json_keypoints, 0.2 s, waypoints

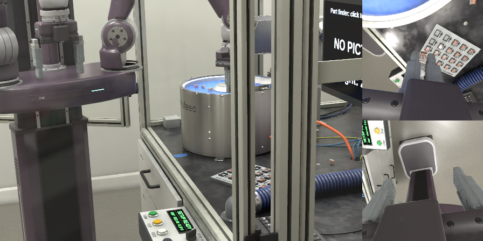R 337 -93 402, 0 0 -100, 0 -100 0, 94. L 230 491 255, -1 0 -100, 85 53 -1, 12. Base. Camera 1789 -535 673, -85 46 -27, 48 88 -4
{"right": {"points": [336.6, -92.8, 522.2, 336.6, -36.0, 402.1, 336.6, -150.0, 402.3]}, "left": {"points": [231.0, 491.1, 375.4, 243.2, 499.3, 255.2, 216.0, 482.5, 255.6]}, "base": [0.0, 0.0, 0.000]}

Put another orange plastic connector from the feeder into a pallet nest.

{"right": {"points": [336.7, -92.8, 522.2, 336.6, -35.8, 402.2, 336.6, -149.8, 402.2]}, "left": {"points": [263.0, 477.6, 341.4, 275.7, 483.8, 221.3, 249.4, 470.5, 221.5]}, "base": [0.0, 0.0, -0.001]}
